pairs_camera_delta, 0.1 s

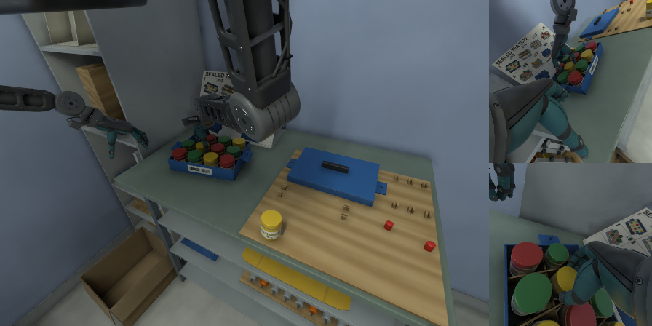R -167 -73 898, 5 81 59, -45 -51 73, 48, tips 15 14 124, 24 78 125, 7 76 125, -10 43 55. L -418 -46 807, 4 81 59, -86 33 -38, 96, tips 15 12 123, 21 -106 124, 4 -106 125, -13 -107 122. Base. Camera 532, -5 -81 -59

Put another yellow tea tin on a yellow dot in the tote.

R: position x=+1 y=+1 z=+0 rotation rx=-0.1 ry=+0.1 rz=+0.0 grip=+4 thumb thumb_x=+0 thumb_y=-3 thumb_z=+0 index index_x=+0 index_y=+3 index_z=+0 middle middle_x=+0 middle_y=+3 middle_z=+0 ring ring_x=+0 ring_y=-1 ring_z=+1 | L: position x=+0 y=+0 z=+0 | base forward=+0 left=+0 turn_left=+0.0
